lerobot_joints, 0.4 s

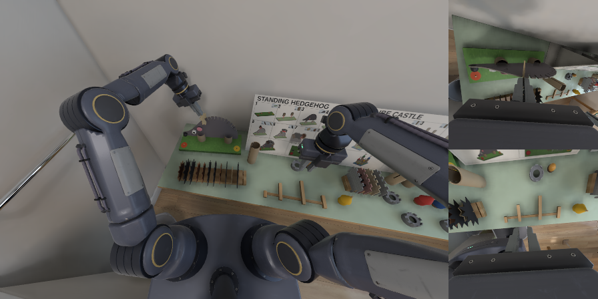R joints -20 -12 -18 119 -24 75 21, 293 -283 226, 0 0 -100, -19 -98 0, 16. L joints -3 44 6 59 2 79 2, 589 113 214, -3 -43 -90, -8 -90 43, 2. Torso joints 479. Base. Head 0 54. Camera 45 -1 682, 58 0 -82, 0 -100 0
{"right_j1.pos": -20.5, "right_j2.pos": -11.7, "right_j3.pos": -17.8, "right_j4.pos": 119.1, "right_j5.pos": -24.2, "right_j6.pos": 74.6, "right_j7.pos": 21.2, "right_grip.pos": 15, "left_j1.pos": -3.3, "left_j2.pos": 43.5, "left_j3.pos": 5.5, "left_j4.pos": 59.1, "left_j5.pos": 1.8, "left_j6.pos": 78.5, "left_j7.pos": 2.2, "left_grip.pos": 1, "t1.pos": 478.5, "forward.pos": 0.0, "left.pos": 0.0, "turn_left.pos": 0.0, "pan.pos": -0.1, "tilt.pos": 54.5}

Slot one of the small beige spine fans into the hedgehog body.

{"right_j1.pos": -20.5, "right_j2.pos": -11.7, "right_j3.pos": -17.8, "right_j4.pos": 119.1, "right_j5.pos": -24.3, "right_j6.pos": 74.6, "right_j7.pos": 21.2, "right_grip.pos": 15, "left_j1.pos": -3.4, "left_j2.pos": 43.8, "left_j3.pos": 5.5, "left_j4.pos": 60.3, "left_j5.pos": 1.8, "left_j6.pos": 77.1, "left_j7.pos": 2.2, "left_grip.pos": 0, "t1.pos": 478.5, "forward.pos": 0.0, "left.pos": 0.1, "turn_left.pos": 0.0, "pan.pos": -0.2, "tilt.pos": 54.4}
